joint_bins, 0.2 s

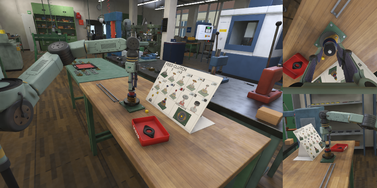R joints -59 115 89 76 65 97 -152, 771 173 1002, 0 0 -100, 73 68 0, 42. Torso joints 619. Base. Camera 406 -575 1304, 46 80 -39, 87 -49 4

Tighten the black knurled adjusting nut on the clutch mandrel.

128 127 127 128 129 129 141 60 128 128 128 128
